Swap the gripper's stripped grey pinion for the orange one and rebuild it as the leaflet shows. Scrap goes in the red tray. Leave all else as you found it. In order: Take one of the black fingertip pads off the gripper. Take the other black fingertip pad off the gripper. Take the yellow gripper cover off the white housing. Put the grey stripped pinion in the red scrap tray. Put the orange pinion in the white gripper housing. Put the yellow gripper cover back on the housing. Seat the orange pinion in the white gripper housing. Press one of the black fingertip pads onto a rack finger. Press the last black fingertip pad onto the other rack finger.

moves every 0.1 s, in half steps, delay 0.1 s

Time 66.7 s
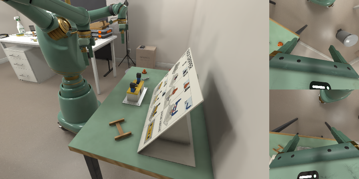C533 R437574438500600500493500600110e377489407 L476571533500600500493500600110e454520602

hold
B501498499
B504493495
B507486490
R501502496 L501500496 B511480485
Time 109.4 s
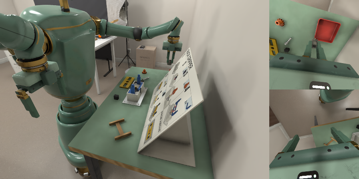C533 R432574341500600500528500596110e365489333 L558587463499600499596501471017e507552510

L559542510
L541550506
L524554503
L513554503
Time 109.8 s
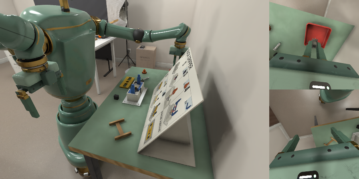C533 R432574341500600500528500596110e365489333 L569597466499600499596501471017e507554500

L506548499
L504542498
L500534500
L500522500
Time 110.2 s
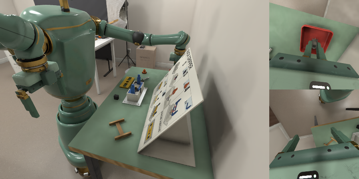C533 R432574341500600500528500596110e365489333 L570607466500600500596500471017e506557498

L497512499
L497506499
hold
hold
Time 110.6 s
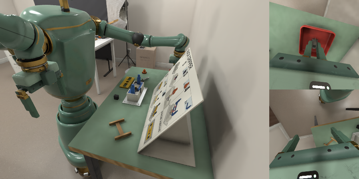C533 R431574341500600500528500596110e365489333 L570609466500600500596499471017e506559498

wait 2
L498498501500500500519
hold
L498500501
hold
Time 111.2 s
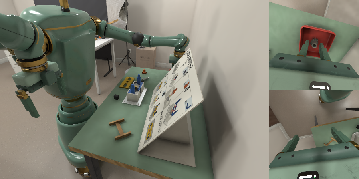C533 R431574341500600500528500596110e365489333 L570609466500600500596500471036e506559498

hold
L500498500
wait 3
L498494501
L498488501500502500500
L501480502
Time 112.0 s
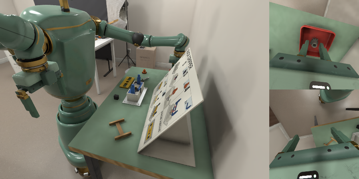C533 R432574341500600500528500596110e365489333 L570609466500600500596500471036e506559498

L503470501500504500500
L500460500500504500500
L493454499500506500500
L479454504500506500500
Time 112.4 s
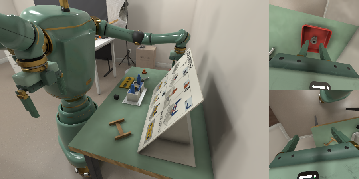C533 R432574341500600500528500596110e365489333 L570602466501600500595499468036e507556498

L464460509500506500500
L447476516500508500500
L435490518501508502500
L429498518499508503500
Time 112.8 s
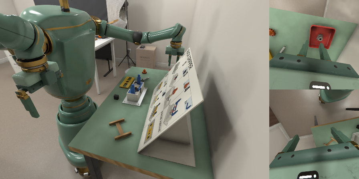C533 R432574341500600500528500596110e365489333 L562595468502600500593498463036e506559507

L428498517499510503500
L425498516499510503500
L423498517502510504500
L419502517502510504500
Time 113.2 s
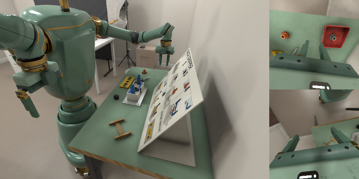C533 R432574341500600500528500596110e365489333 L547595472502600499590498457036e502562522

L419502517499508503500
L421504518499508503500
L426504518500508504500
L430502518500508504500
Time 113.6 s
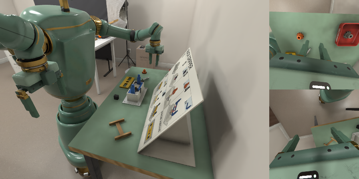C533 R431574341500600500528500596110e365489333 L530595475502600500587498451036e498561534

L436502515499508503500
L446512514501508502500
L460524514501506502500
L478530509499504503500
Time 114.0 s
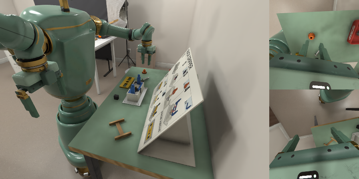C533 R431574341500600500528500596110e365489333 L518597478501600500584499446036e494561542

L491530505499504503500
L496524502
L500514500500502500500
L500506500
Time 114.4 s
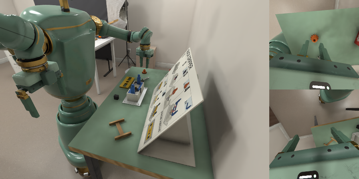C533 R432574341500600500528500596110e365489333 L516602479500600500583500444036e491564544

hold
hold
hold
L500504500
L501510502500498500500
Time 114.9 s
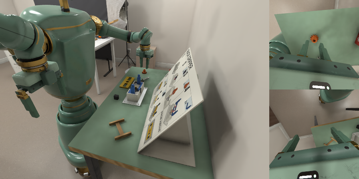C533 R431574341500600500528500596110e365489333 L516603479500600499583500444036e491565544

L501518502500496500500
L504520503500496500500
L502524504500496500500e489522497
L502524504499494498500
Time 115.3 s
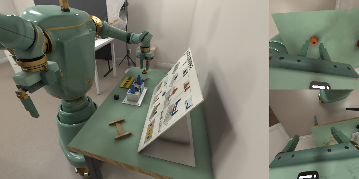C533 R431574341500600500528500596110e365489333 L517607480500600500584500446036e490567544

L501520502
L500512500500498500500
L500506500
hold
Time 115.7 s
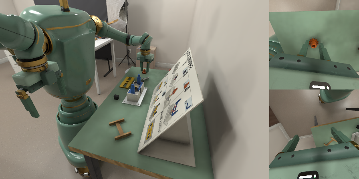C533 R431574341500600500528500596110e365489333 L517611480500600499586500448036e488571544

hold
hold
L498498501
L496498502500500500464
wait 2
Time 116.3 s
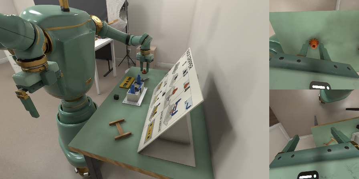C533 R431574341500600500528500596110e365489333 L517611480500600499586500448036e488571544

hold
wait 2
L499496503
L499492503500498500500
L500484500
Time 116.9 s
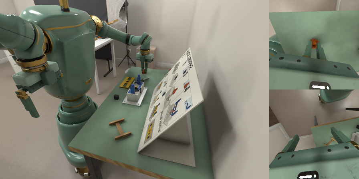C533 R431574341500600500528500596110e365489333 L517610481500600499586500448017e488570544

L500478500
L500470500500498500500
L498464501
L497456499500496500500
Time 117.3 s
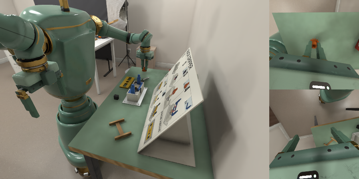C533 R431574341500600500528500596110e365489333 L517605480500600499586500450017e489567544

L495448494
L494444483500496500500
L493446472500496500500
L492456457501496502500
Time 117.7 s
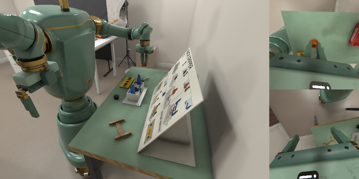C533 R431574341500600500528500596110e365489333 L516594478501600499588499452017e493560544

L490464445501496502500
L489472438500494500500e533482445
L487476435e529488443
L488478432500496500500e528484441
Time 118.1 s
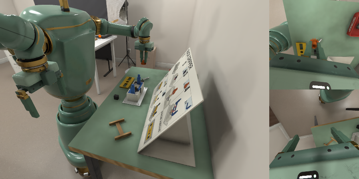C533 R431574341500600500528500596110e365489333 L514587466500600500589500455017e500553535

L488474428500494500500e527478434
L483474428498494501500
L482476429497494499500
L481478427499494498500
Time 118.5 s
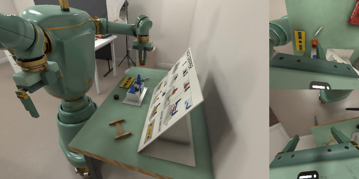C533 R432574341500600500528500596110e365489333 L511582451500600500591500459017e506549521

L481482422
L482484421498496501500
L481486424498494501500e503492427
L482490429497494499500
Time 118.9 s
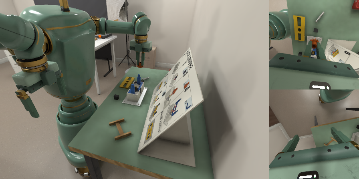C533 R431574341500600500528500596110e365489333 L507579435500600500593500462017e509543505

L482494429499496498500
L483496432499496498500
L482500435497494499500
L483512441
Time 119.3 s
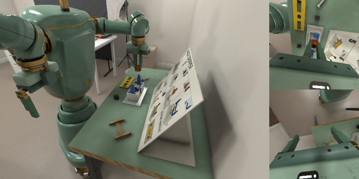C533 R431574341500600500528500596110e365489333 L503578420500600500594500466017e508541490

L485526449500496500500e486524451
L491540464500496500500e487538466
L495546482e490542485
L499546494497498499500
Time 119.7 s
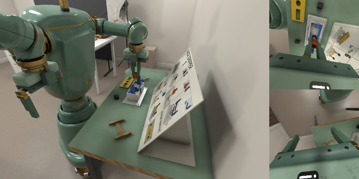C533 R431574341500600500528500596110e365489333 L501584410500600500595500469017e505545480

L500540500
L500534500500498500500
L501526502500496500500
L499518503
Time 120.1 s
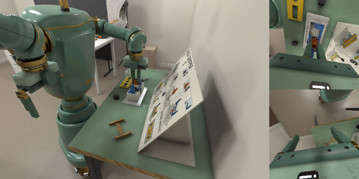C533 R431574341500600500528500596110e365489332 L501593410500600500595500470017e504552479

L500510500
hold
hold
hold
